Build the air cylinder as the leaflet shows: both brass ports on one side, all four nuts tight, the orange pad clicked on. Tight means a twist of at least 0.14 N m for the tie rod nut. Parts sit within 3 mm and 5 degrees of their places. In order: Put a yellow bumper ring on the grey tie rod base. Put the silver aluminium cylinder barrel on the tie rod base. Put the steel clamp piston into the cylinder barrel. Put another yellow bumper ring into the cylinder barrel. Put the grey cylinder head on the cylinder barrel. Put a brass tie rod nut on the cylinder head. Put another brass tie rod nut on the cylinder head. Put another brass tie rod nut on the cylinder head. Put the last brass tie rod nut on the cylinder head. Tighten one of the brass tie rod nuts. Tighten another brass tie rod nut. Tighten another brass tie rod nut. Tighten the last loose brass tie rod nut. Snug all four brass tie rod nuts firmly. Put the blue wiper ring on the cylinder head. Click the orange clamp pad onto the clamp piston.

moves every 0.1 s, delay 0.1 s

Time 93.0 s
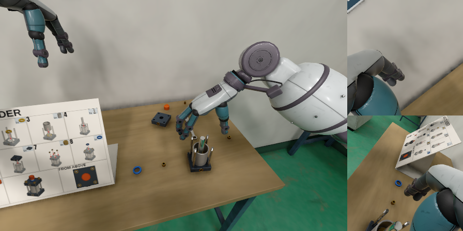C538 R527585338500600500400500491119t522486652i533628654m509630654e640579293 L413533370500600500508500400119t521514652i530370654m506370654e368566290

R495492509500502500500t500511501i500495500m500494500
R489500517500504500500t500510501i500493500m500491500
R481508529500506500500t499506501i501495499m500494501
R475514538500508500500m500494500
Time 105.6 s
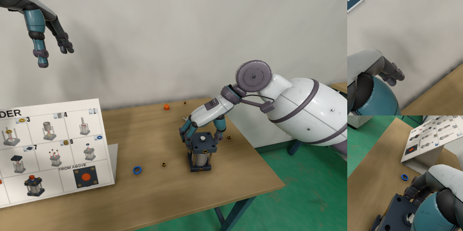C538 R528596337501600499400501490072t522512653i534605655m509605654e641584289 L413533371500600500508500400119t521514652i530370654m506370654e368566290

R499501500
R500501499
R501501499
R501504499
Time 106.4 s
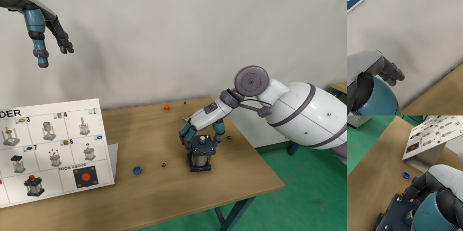C538 R528600337501600499400501490072t522512653i534605655m509605654e641586288 L413533371500600500508500400119t521514652i530370654m506370654e368566290

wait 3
Rt501514499i500494500m500493499
R500500500t499500500i500499500m500499500
Rt500499500i500501500m500501500
hold
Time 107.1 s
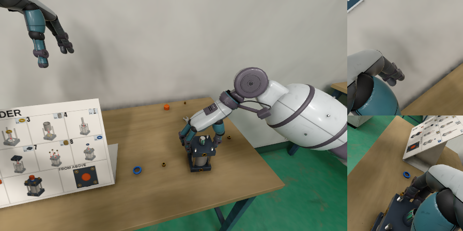C538 R528601337501600499400501490075t522510653i534606655m509606654e641586288 L413533371500600500508500400119t521514652i530370654m506370654e368566290

Rt501500500i500501500m500501500
Ri500501500m500501500
Rt500495500i500505500m500505500
Rt499492500i500508500m500508500
Rt499493500i500505500m500506500
Rt500497500i500501500m500501500
R500499500t500501500
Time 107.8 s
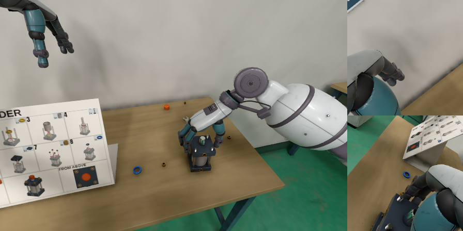C538 R528601337501600499400501490090t521503653i534613655m509614654e641586288 L413533371500600500508500400119t521514652i530370654m506370654e368566290

R500495500t500501500
R500489500
R500480500e500490507
R500473500e499487509
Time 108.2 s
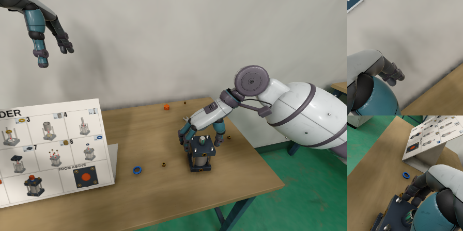C538 R528600337501600499400501490089t521503653i534612655m509612655e641585289 L413533371500600500508500400119t521514652i530370654m506370654e368566290

R500472500
R499476500
R500483500
R500489501
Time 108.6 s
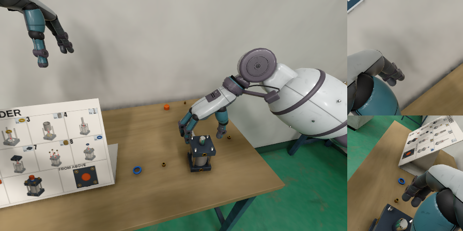C538 R528588337501600499400501490089t521503653i534612655m509612655e640581292 L413533370500600500508500400119t521514652i530370654m506370654e368566290

hold
hold
hold
Ri499501500m500499500
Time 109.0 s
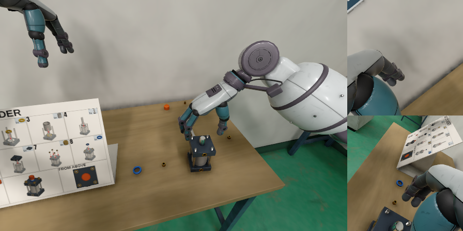C538 R528585337501600499400501490089t521503653i534612655m509612655e640580293 L413533370500600500508500400119t521514652i530370654m506370654e368566290

Rt500496501i497505501m499484496
Rt500490500i493511500m498458478
Rt500486499i491510500m499450456
Rt500488498i492510498m501462451
Ri494506498m501484466
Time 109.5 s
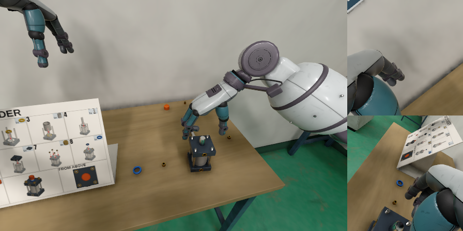C538 R528585337501600499400501490083t521494653i527623655m507570631e640580293 L413533370500600500508500400119t521514652i530370654m506370654e368566290

Rt500497499
Ri499501499m500499492
hold
hold
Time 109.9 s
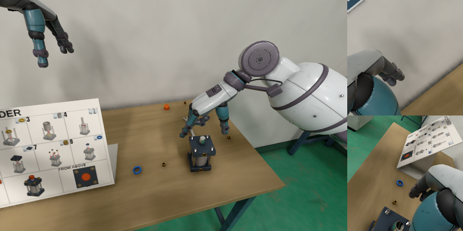C538 R528585337501600499400501490085t521487652i521629653m508555596e640580293 L413533370500600500508500400119t521514652i530370654m506370654e368566290

Ri500501500
Rm500500499
hold
hold
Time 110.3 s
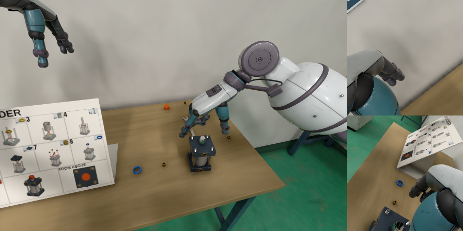C538 R528585337501600499400501490085t521486652i521630653m508554593e640580293 L413533370500600500508500400119t521514652i530370654m506370654e368566290

hold
Re505491499
Re510480499
Re513473498
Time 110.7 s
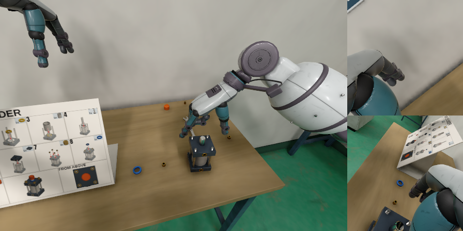C538 R528586337501600499400501490085t521486652i521630653m508554593e640579293 L413533370500600500508500400119t521514652i530370654m506370654e368566290

Re513473497
Re511473497
Re510474497
Re509475497
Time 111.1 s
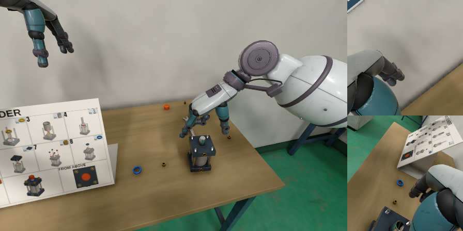C538 R528586337502600499400502490085t521486652i521630653m508554593e645567292 L413533370500600500508500400119t521514652i530370654m506370654e368566290

Re507475498
R500499500e508475497
Re507477497
Re506477497
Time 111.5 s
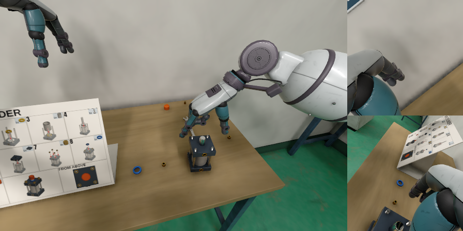C538 R528585337502600499400501490085t521486652i521630653m508554593e648557292 L413533370500600500508500400119t521514652i530370654m506370654e368566290

Re504477498
Re504477498
Re503478498
Re504481497
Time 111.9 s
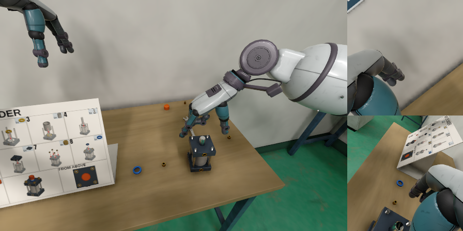C538 R528585337501600499400501490085t521486652i521630653m508554593e650548291 L413533370500600500508500400119t521514652i530370654m506370654e368566290

hold
hold
hold
hold
R499495501
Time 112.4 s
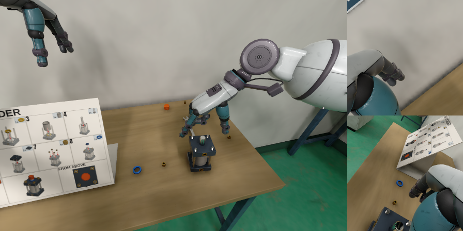C538 R528585337501600499400501490085t521486652i521630653m508554593e651542290 L413532370500600500508500400119t521514652i530370654m506370654e368566290

R498490502t500507502i500498501
R490491507t500510502i500495502
R481498514499499500500t500513501i500492502
R469505523t500512500i500491501e471500531
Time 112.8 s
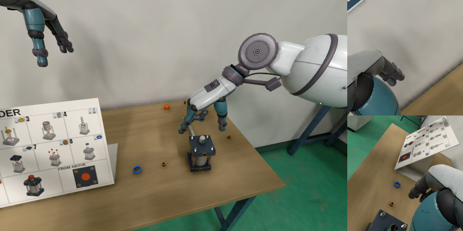C538 R526582338501600499400501490079t521492653i522627654m508554593e649542292 L413532370500600500508500400119t521514652i530370654m506370654e368566290

R461510529498499500500t500510499i500491500e463501537
R456511532498499500500t500509500i500490500e459502538
R455513533498499499500t500509500i500490500e455505538
R454511534499499500500t501509495i500490499e454505535
